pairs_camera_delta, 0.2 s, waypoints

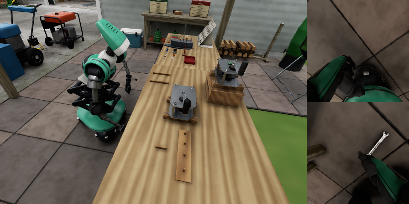R -244 284 1669, 17 -32 93, -1 95 33, 28, tips 55 104 74, 26 141 100, 4 153 102, -17 145 97, -40 123 85. L -335 -116 2010, -19 90 -39, -4 -40 -91, 21, tips 17 -22 107, 17 -72 108, 6 -44 74, -10 -40 66, -22 -39 59. Base. Camera 1447, 5 -78 -62

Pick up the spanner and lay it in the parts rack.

R: position x=+6 y=-17 z=-4 rotation rx=+4.9 ry=+0.4 rz=-0.3 grip=+1 thumb thumb_x=+0 thumb_y=+0 thumb_z=+0 index index_x=+0 index_y=+2 index_z=-3 middle middle_x=+1 middle_y=-1 middle_z=+1 ring ring_x=+0 ring_y=+0 ring_z=+0 little little_x=+0 little_y=+0 little_z=+0 | L: position x=+0 y=+0 z=+0 grip=-1 index index_x=+0 index_y=+1 index_z=+0 middle middle_x=+0 middle_y=+0 middle_z=+0 ring ring_x=+0 ring_y=+0 ring_z=+0 little little_x=+0 little_y=+0 little_z=-1
